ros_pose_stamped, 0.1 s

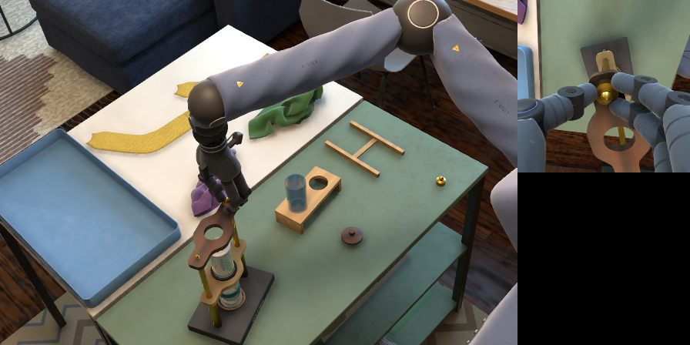R 766 193 335, 1 0 -100, -97 -25 -1, 14, tips 0 -19 176, 15 17 177, -15 18 178. Camera -234 614 1576, 60 -31 -73, -56 -82 -11
pose: {position: {x: 0.7664, y: 0.1927, z: 0.3350}, orientation: {x: -0.791, y: 0.612, z: -0.002, w: 0.003}}
gripper: {position: 0.0139}
thumb: {thumb_x: 0.0000, thumb_y: -0.0188, thumb_z: 0.1758}
index: {index_x: 0.0152, index_y: 0.0174, index_z: 0.1773}
middle: {middle_x: -0.0152, middle_y: 0.0179, middle_z: 0.1777}

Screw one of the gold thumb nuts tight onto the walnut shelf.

pose: {position: {x: 0.7673, y: 0.1920, z: 0.3349}, orientation: {x: -0.746, y: 0.666, z: -0.002, w: 0.003}}
gripper: {position: 0.0000}
thumb: {thumb_x: 0.0000, thumb_y: -0.0014, thumb_z: 0.1685}
index: {index_x: 0.0152, index_y: 0.0039, index_z: 0.1724}
middle: {middle_x: -0.0152, middle_y: 0.0043, middle_z: 0.1727}
